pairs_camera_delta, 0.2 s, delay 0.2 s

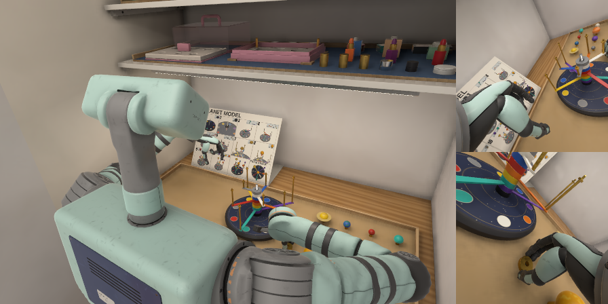R 195 302 926, 5 88 48, 51 -44 74, 28, tips 13 18 105, 20 58 106, 5 59 105. L -51 29 1091, 14 93 33, -89 27 -38, 32, tips 13 -9 105, 13 -69 105, 5 -36 63. Base. Camera 737, -6 -88 -48

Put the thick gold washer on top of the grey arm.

R: position x=+0 y=+1 z=+0 rotation rx=-0.1 ry=+0.0 rz=+0.0 grip=-16 thumb thumb_x=+0 thumb_y=+7 thumb_z=-1 index index_x=+0 index_y=-5 index_z=-1 middle middle_x=+0 middle_y=-4 middle_z=-1 | L: position x=+0 y=+0 z=+0 thumb thumb_x=+0 thumb_y=+0 thumb_z=+0 index index_x=+0 index_y=+0 index_z=+0 middle middle_x=+0 middle_y=+0 middle_z=+0 | base forward=+0 left=+0 turn_left=+0.0
